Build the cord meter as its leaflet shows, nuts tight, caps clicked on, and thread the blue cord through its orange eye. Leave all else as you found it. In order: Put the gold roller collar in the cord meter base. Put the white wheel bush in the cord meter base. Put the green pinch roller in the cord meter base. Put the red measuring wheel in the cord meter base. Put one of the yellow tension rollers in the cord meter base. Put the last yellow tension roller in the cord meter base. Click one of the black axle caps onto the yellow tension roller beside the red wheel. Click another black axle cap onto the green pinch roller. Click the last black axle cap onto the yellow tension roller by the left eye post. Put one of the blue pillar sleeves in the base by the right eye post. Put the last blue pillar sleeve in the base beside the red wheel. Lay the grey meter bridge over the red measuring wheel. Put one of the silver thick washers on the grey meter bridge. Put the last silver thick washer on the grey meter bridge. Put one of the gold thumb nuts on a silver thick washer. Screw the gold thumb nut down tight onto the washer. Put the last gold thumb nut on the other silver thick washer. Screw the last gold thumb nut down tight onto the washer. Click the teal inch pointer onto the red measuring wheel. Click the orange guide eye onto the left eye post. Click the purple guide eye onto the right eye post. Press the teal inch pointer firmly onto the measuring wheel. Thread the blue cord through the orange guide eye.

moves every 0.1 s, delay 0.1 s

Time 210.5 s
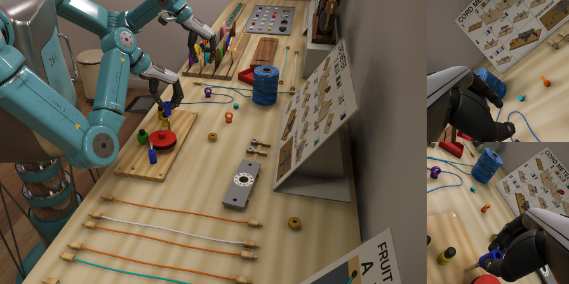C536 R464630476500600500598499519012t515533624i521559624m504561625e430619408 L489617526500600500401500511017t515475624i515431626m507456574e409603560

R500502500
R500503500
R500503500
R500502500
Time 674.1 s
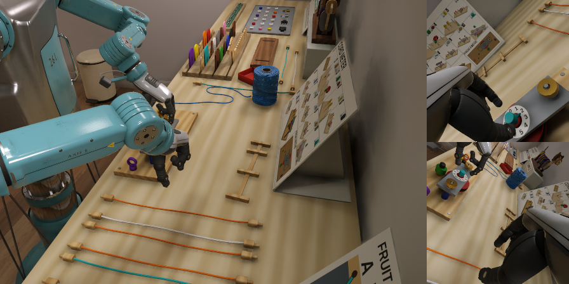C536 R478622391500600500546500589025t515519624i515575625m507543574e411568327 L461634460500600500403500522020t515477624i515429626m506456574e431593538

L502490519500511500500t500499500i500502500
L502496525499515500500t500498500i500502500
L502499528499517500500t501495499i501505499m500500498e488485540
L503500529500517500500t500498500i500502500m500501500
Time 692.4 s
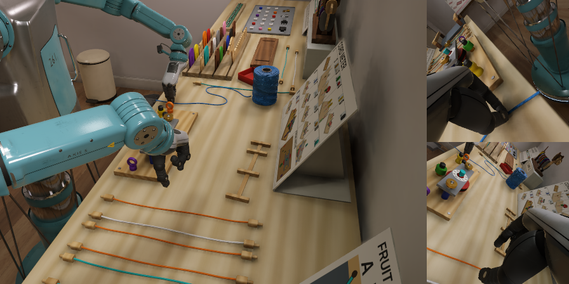C536 R478622391500600500546500589025t515519624i515575625m507543574e411567327 L460657529500600500522500598000t515456622i517449623m506455563e409582576

hold
L500499500
hold
L500498500
L500497500
L500495500
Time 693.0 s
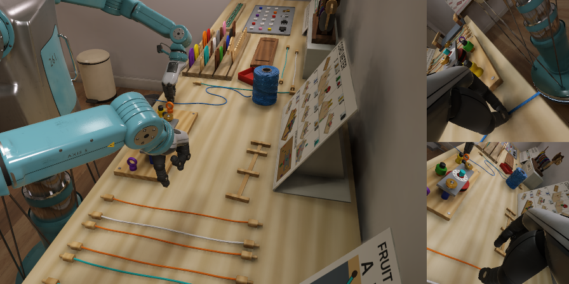C536 R478622391500600500546500589025t515519624i515575625m507543574e411567327 L460657529500600500522500598000t515456622i517449623m506455563e408582577

L500495500
L500500500t500504502i499496502m500501511
Lt500501502i500499502
hold
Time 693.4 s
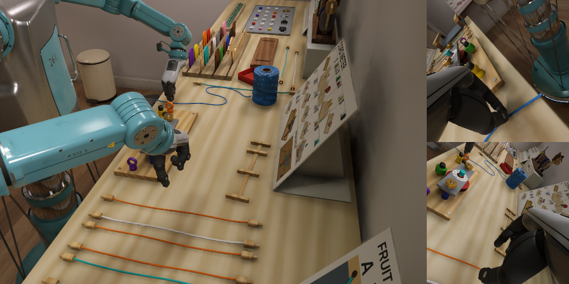C536 R478622391500600500546500589025t515519624i515575625m507543574e411567327 L460655529500600500522500598000t515457623i517448624m507456566e408581577

Li500503500
Lt501493497i501508497m500500499
Lt502486495i503514494m500500497
Lt501490496i502510496
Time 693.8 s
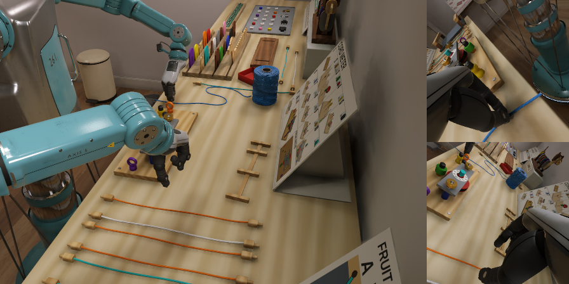C536 R478622391500600500546500589025t515519624i515575625m507543574e411567327 L460656529500600500522500598000t515458624i517448625m507456573e408582577

Lt501499499i500501499m500501500
Lt500507500i498493500m500500503
Lt500509501i498492501
hold
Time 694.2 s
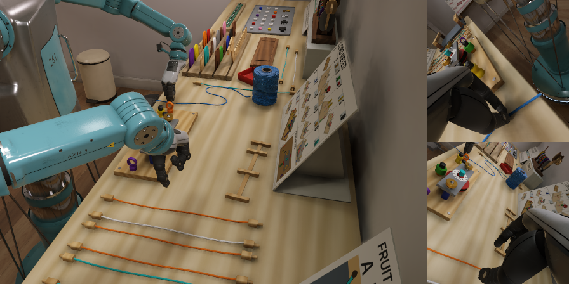C536 R478622391500600500546500589025t515519624i515575625m507543574e411567327 L460656529500600500522500598000t515461624i517445625m507456573e408582577

Li499496500
hold
Li500499500
hold
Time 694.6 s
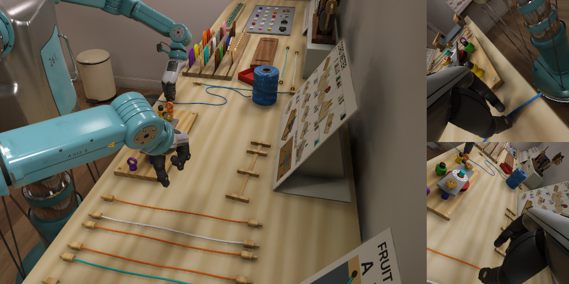C536 R478622391500600500546500589025t515519624i515575625m507543574e411567327 L460656529500600500522500598004t515467625i516439626m507456574e408582577

hold
L501501500
hold
L500502500
L500502500
hold
